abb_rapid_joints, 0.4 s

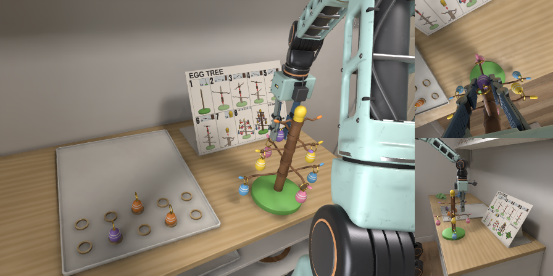R joints 29 32 -3 95 2 54 -23, 474 -268 959, 0 0 -100, -17 -99 0, 27. Torso joints 357. Base. Camera -60 279 1424, 72 -41 -57, -45 -89 7
MoveAbsJ [28.9,31.8,-3.0,94.7,2.0,53.9,-22.9], vmax, fine, tool0;
g_MoveTo 27.5;
Set_torso [356.6];
Set_base [0.0,0.0,0.0];

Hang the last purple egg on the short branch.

MoveAbsJ [28.9,31.9,-3.0,94.5,2.0,54.0,-22.9], vmax, fine, tool0;
g_MoveTo 46.3;
Set_base [-0.1,0.0,0.0];
